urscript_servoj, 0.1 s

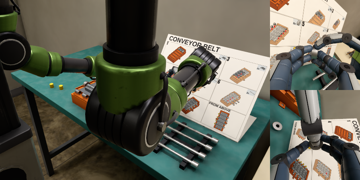R joints -8 -11 100 29 -78 -33, 485 -27 991, 60 70 -39, 50 5 87, 24, tips 0 -21 145, 12 21 146, -12 21 146. L joints -7 -11 81 99 -71 9, 482 -10 993, 72 -63 -30, -50 -76 41, 9, tips 0 12 144, 12 -13 146, -12 -14 146. Torso joints 812. Base. Camera -155 -415 1379, 65 57 -50, 66 -75 0
servoj([-0.1333, -0.1908, 1.7539, 0.5133, -1.3556, -0.5749]) # right
rq_move(206) # right
set_thumb([0.000, -0.021, 0.145]) # right
set_index([0.012, 0.021, 0.146]) # right
set_middle([-0.012, 0.021, 0.146]) # right
servoj([-0.1283, -0.1863, 1.4209, 1.7289, -1.2476, 0.1598]) # left
rq_move(237) # left
set_thumb([0.000, 0.012, 0.144]) # left
set_index([0.012, -0.013, 0.146]) # left
set_middle([-0.012, -0.014, 0.146]) # left
set_torso([0.812])
set_base([0.000, 0.000, 0.0000])

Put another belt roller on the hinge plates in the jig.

servoj([-0.1322, -0.1942, 1.7579, 0.5130, -1.3569, -0.5756]) # right
rq_move(198) # right
set_thumb([0.000, -0.022, 0.145]) # right
set_index([0.012, 0.024, 0.146]) # right
set_middle([-0.012, 0.024, 0.146]) # right
servoj([-0.1279, -0.1868, 1.4219, 1.7285, -1.2481, 0.1601]) # left
rq_move(255) # left
set_thumb([0.000, 0.001, 0.139]) # left
set_index([0.012, -0.003, 0.143]) # left
set_middle([-0.012, -0.005, 0.143]) # left
